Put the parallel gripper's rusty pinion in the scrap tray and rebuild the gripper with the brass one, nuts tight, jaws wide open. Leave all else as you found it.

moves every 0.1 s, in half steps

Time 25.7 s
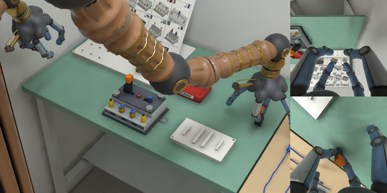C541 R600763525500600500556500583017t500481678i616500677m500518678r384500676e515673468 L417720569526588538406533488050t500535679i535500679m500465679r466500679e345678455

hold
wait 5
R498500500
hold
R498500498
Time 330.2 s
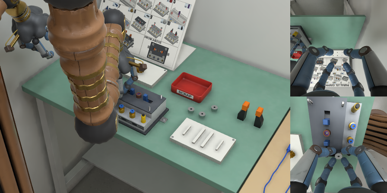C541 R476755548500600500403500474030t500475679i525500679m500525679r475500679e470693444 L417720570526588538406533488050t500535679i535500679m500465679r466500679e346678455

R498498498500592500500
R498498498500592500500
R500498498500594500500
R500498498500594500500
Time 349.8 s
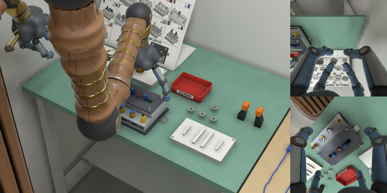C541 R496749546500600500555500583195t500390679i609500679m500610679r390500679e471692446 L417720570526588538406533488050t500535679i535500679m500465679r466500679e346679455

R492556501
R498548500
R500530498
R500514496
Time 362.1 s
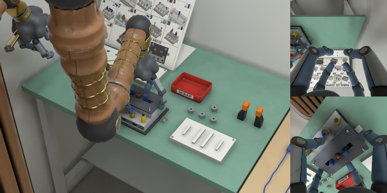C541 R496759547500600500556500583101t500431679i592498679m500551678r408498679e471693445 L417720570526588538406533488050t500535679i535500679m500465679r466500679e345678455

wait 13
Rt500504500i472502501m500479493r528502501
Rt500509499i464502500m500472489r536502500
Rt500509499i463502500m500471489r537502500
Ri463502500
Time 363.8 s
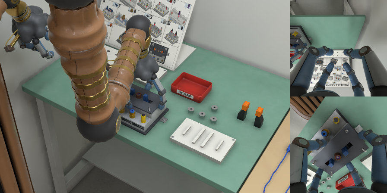C541 R496759547500600500556500583091t500439678i592497679m500550678r409498679e471692445 L417720570526588538406533488050t500535679i535500679m500465679r466500679e345678455

hold
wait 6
R498500496
R502500500
Ri463504500
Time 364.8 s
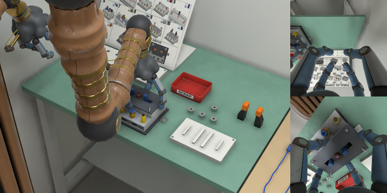C541 R496759547500600500556500583091t500438678i592496679m500549678r409497679e471692446 L417720570526588538406533488050t500535679i535500679m500465679r466500679e345678455

Rm500476491r537505500
Ri463506500
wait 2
R500498498
R500496500
R500494500
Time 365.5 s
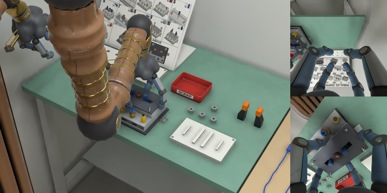C541 R496759547500600500556500583091t500437678i592496679m500547677r409496679e471692446 L417720570526588538406533488050t500535679i535500679m500465679r466500679e346679455

R500492500t500504499
R500490498
R500490498
R500490496
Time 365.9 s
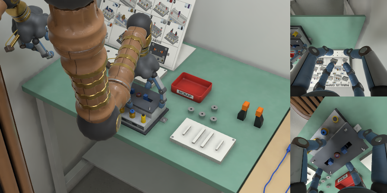C541 R497758547500600500556500583091t500437678i592496679m500547677r409496679e471692446 L417720570526588538406533488050t500535679i535500679m500465679r466500679e346679455

R500490498
R500488498
R500488498
R500488498
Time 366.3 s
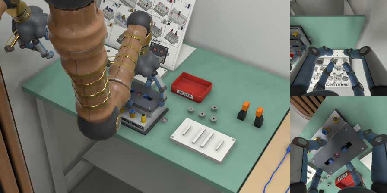C541 R497756547500600500556500583091t500437678i592496679m500547677r409496679e471692446 L417720570526588538406533488050t500535679i535500679m500465679r466500679e346679455

R500488498
R500488498
R498488498
R498488498m500477491
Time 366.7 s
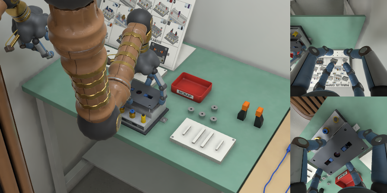C541 R497754547500600500556500583091t500437678i592496679m500547677r409496679e471692446 L417720570526588538406533488050t500535679i535500679m500465679r466500679e346679455

R500486498
R500486498
R500486498t500505499m500478492
R500486496
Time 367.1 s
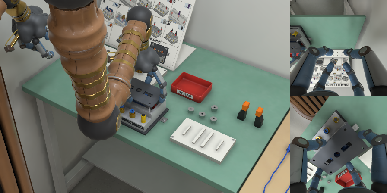C541 R497751547500600500556500583091t500437678i592496679m500547677r409496679e471692447 L417720570526588538406533488050t500535679i535500679m500465679r466500679e346679455

R500486496
R498490498
R498492498i463505500
hold
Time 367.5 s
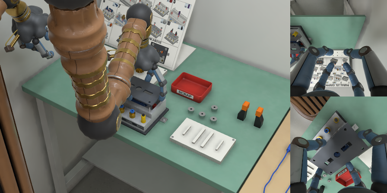C541 R496749547500600500556500583091t500437678i592496679m500547677r409496679e471692447 L417720570526588538406533488050t500535679i535500679m500465679r466500679e346679455

R500498498
hold
R502498496
R509496491
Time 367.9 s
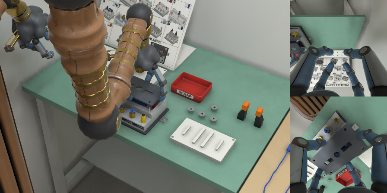C541 R497750547500600500556500583091t500437678i592495679m500547677r409496679e471692447 L417720570526588538406533488050t500535679i535500679m500465679r466500679e346679455

R516496483
R527494472
R538492463
R548492458
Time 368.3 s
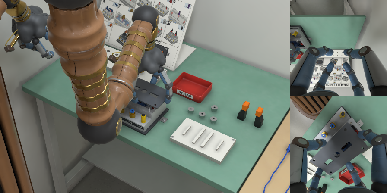C541 R501749543500600500556500583091t500437678i592495679m500547677r409496679e472693443 L417720570527588538406533488050t500535679i535500679m500465679r466500679e346679455

R552492455
R555498451
R557502451
R555502453500500500500
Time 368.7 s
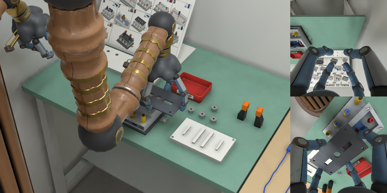C541 R513748533500600501556500583091t500437678i592495679m500547677r409496679e473694438 L417720570527588538406533488050t500535679i535500679m500465679r466500679e346679455

R555500453
R557500453
R557502451
R557504453
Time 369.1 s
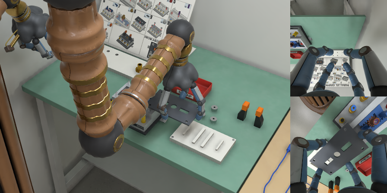C541 R527749522499600501556500583091t500437678i592495679m500547677r409496679e473694434 L417720570526588538406533488050t500535679i535500679m500465679r466500679e346679455

R558504455
R556502457
R556502455
R556502455
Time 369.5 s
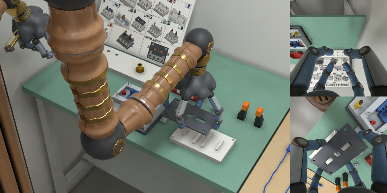C541 R539750514499600501556500583091t500437678i592495679m500547677r409496679e475694433 L417720569526588538406533488050t500535679i535500679m500465679r466500679e346679455

R552506457
R544526462
R531544469
R514550483
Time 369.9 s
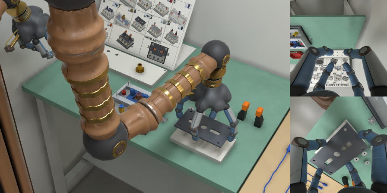C541 R550755505499600501556500583090t500437678i592495679m500547677r409496679e476694432 L417720569526588538406533488050t500535679i535500679m500465679r466500679e346679455

R500548496
R496536500
R496522500
R496508500
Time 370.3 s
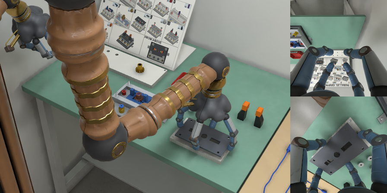C541 R551765504499600500556500583090t500437678i592495679m500547677r409496679e476694432 L417720569526588538406533488050t500535679i535500679m500465679r466500679e346679455

hold
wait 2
Rm500479493
hold
R498500500
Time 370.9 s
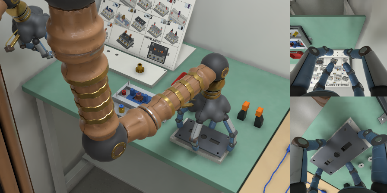C541 R550765504500600501556500583090t500437678i592495679m500547677r409496679e475694431 L417720569526588538406533488050t500535679i535500679m500465679r466500679e346679455

R500502500
R500502498
R498500498
R498500500
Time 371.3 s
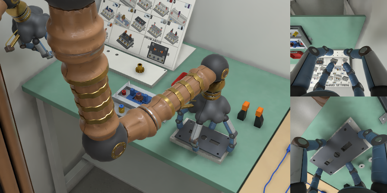C541 R550766504500600501556500583090t500437678i592495679m500547677r409496679e475694431 L417720569526588538406533488050t500535679i535500679m500465679r466500679e346679455

R498502500
R498502500
R498502498
R498502500
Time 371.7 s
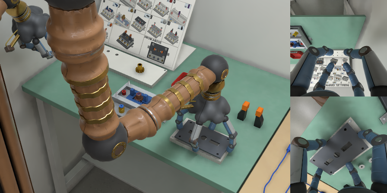C541 R550767504500600500556500583090t500437678i592495679m500547677r409496679e475694432 L417720569526588538406533488050t500535679i535500679m500465679r466500679e346679455

R498504500
R498498498
hold
hold
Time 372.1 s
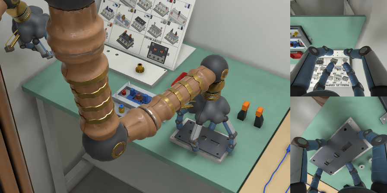C541 R550767504500600500556500583090t500437678i592495679m500547677r409496679e476694432 L417720569526588538406533488050t500535679i535500679m500465679r466500679e346679455

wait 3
Ri467504500m500481493r533504500
Rt500502500i485502502m500491498r515502502
Rt500499500i500500501m500500501r500500501
Ri501500500m500501500r499500500
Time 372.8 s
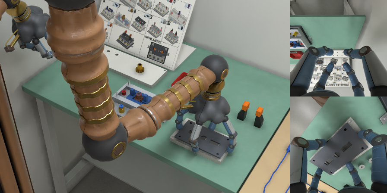C541 R550767504500600500556500583094t500436678i594495679m500549678r407496680e475694432 L417720569526588538406533488050t500535679i535500679m500465679r466500679e346679455

Rt500498500i501500500m500501499r499500500
R500500500t500498500i501500500m500502499r499500500
Rt500496500i503500500m500503499r497500500
Rt500485501i510503500m500516501r490502500
Rt500479501i514504500m500526502r485503500
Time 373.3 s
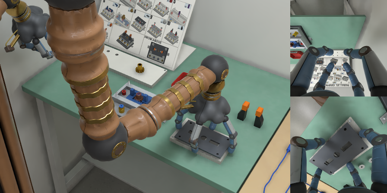C541 R551767504500600500556500583105t500429679i598496679m500554678r402496679e476694432 L417720569526588538406533488050t500535679i535500679m500465679r466500679e346679455

Rt500477500m500534501r488503499
Rt500480500m500536500r495502500
Rt500484500i501501500m500527499r499502500
Rt500490500
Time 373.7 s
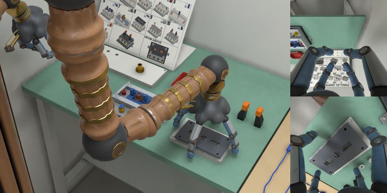C541 R551767504500600501556500583168t500404679i609499679m500592680r390499679e476694432 L417720569526588538406533488050t500535679i535500679m500465679r466500679e346679455

Rt500497500
Rm500502500
hold
hold
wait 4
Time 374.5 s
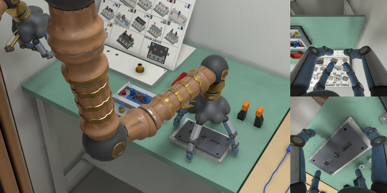C541 R551767504500600500556500583184t500398679i609500679m500602679r390500679e476694432 L417720569526588538406533488050t500535679i535500679m500465679r466500679e346679455

R498494498i499500500r501500500
R496490498i498500500r502500500
R496482500i497500500r504500500
R498474500i496500500r504500500
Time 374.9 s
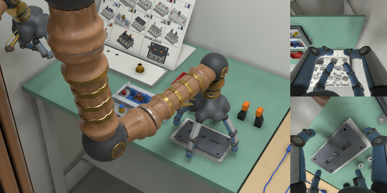C541 R550764504500600501556500583184t500398679i607500679m500602679r394500679e475694431 L417720569526588538406533488050t500535679i535500679m500465679r466500679e346679455

R500464500i496500500r504500500
R500462500i496500500r504500500
R500474500
hold
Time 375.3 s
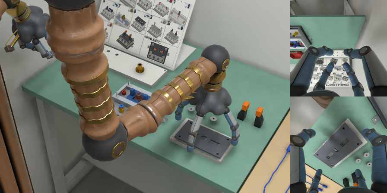C541 R550758504500600501556500583184t500398679i602500679m500602679r399500679e476694432 L417720569526588538406533488050t500535679i535500679m500465679r466500679e346679455

hold
hold
R496488502t500501500i499500500m500497500r501500500
R494474503500498500500t500507500i493500500m500492500r507500500
R489456507500494500500t500510500i490500500m500488500r510500500
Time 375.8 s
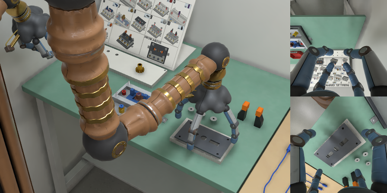C541 R550757505500600501556500583181t500399679i601500679m500600679r399500679e476694432 L417720569526588538406533488050t500535679i535500679m500465679r466500679e346679455

R483444512500490500500t500509499i490500499m500488500r510500499
R463450527500484500500t500507499i490500499m500488500r510500499
R444462539500478502500t500505500i490500500m500488500r511500500
R433480546498474502500t500505500i488500500m500488500r512500500
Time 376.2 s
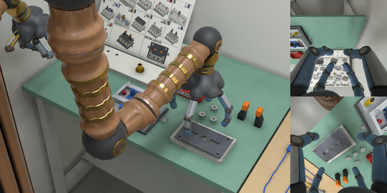C541 R542746510500600501545499589151t500412679i586500679m500583679r415500679e475694433 L417720569526588538406533488050t500535679i535500679m500465679r466500679e346679455

R429496550500472500500t500507500i488500500m500488500r512500500
R427502551500472500500t500508500i488500500m500488500r512500500
R427500551500472500500t500509500i488500500m500488500r512500500
R429498554500470502500t500509500i488500500m500488500r512500500
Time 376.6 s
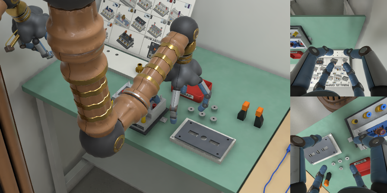C541 R529745520500600500528500596131t500420679i573500679m500570679r427500679e474694435 L417720570526588538406533488050t500535679i535500679m500465679r466500679e346679455

R431498552502470502500t500509500i488500500m500488500r512500500
R431498554502472500500t500509500i488500500m500488500r512500500
R429498554500472500500t500512500i488500500m500488500r512500500
R427498553500472502500t500512500i488500500m500488500r512500500
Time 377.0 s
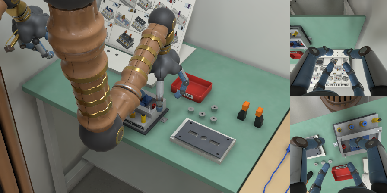C541 R511745534500600500503500600101t500433679i557500679m500554679r444500679e473693440 L417720570526588538406533488050t500535679i535500679m500465679r466500679e346679455

R429498550502472502500t500512500i488500500m500488500r512500500
R438500544502474500500t500512500i488500500m500488500r512500500
R449504535502480500500t500512500i488500500m500487500r512500500
R468512521502488502500t500512500i487500500m500488500r512500500
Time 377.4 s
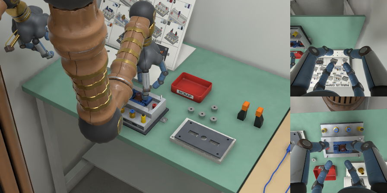C541 R498746545500600500484500599071t500449679i543500679m500540679r458500679e472692445 L417720570526588538406533488050t500535679i535500679m500465679r466500679e346679455

R487516507500494502500t500512500i489500500m500494500r507500500
R496512500t500512500i494500500m500496500r506500500
Ri498500500r501500500
R500500498502500500500t500504498i490500496m500490496r511500496
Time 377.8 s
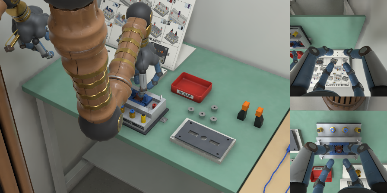C541 R496748546499600499481500598049t500464679i533500679m500533679r466500679e472692446 L417720570526588538406533488050t500535679i535500679m500465679r466500679e346679455

Rt500502500i499500500m500499500r502500500
Rt500503501i501500501m500502501r500500501
R500498496t500492505i517500506m500515505r481500507
Rt500471507i548500508m500535507r444500507
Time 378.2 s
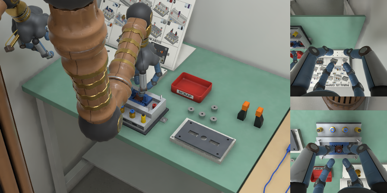C541 R496748546499600500481500598045t500466679i531500679m500531679r468500679e472692446 L417720570526588538406533488050t500535679i535500679m500465679r466500679e346679455

Rt500445504i593500491m500562503r415500495
Rt500440497i593500478m500564497r406500474
Rt500457494i561500477
Rt500477494i525500485m500523494r469500480
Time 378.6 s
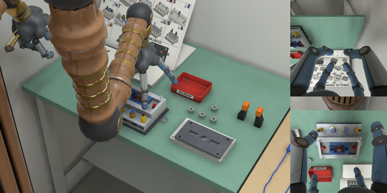C541 R496748546499600500481500598171t500405683i626500672m500596683r373500672e472692445 L417720570526588538406533488050t500535679i535500679m500465679r466500679e346679455

Ri511500492r490500491
Rt500497499r495500496
Rt500498499
Rt500499500i505500496
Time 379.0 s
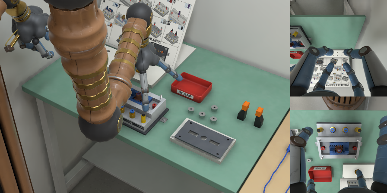C541 R496748546499600500481500598195t500390679i643500661m500610679r356500659e472692446 L417720570526588538406533488050t500535679i535500679m500465679r466500679e346679455

Rt500506500m500497500
R498500498500502500500t500512500m500492500
R498500498500506500500t500512500m500489500
R498500498500512500500t500509500m500489500
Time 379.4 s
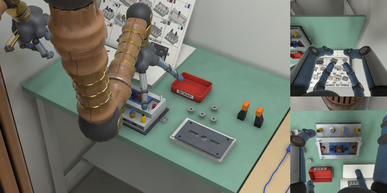C541 R496748546499600500483500599181t500401679i646500658m500601679r354500657e472692446 L417720570526588538406533488050t500535679i535500679m500465679r466500679e346679455

R500500498500516500500t500506500m500490500
R498502498500518500500t500505500m500490500
R498504498500520500500t500505500m500490500
R498504498500522500500t500506500m500490500
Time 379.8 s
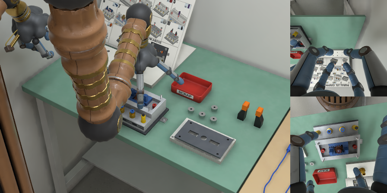C541 R496749546499600500495500600163t500408679i646500658m500590679r354500657e472692446 L417720570526588538406533488050t500535679i535500679m500465679r466500679e346679455

R500502498500522500500t500507500m500490500
R500502498500522500500t500507500m500489500
R500502498502522500500t500507500m500489500
R500502498502522500500t500507500m500489500
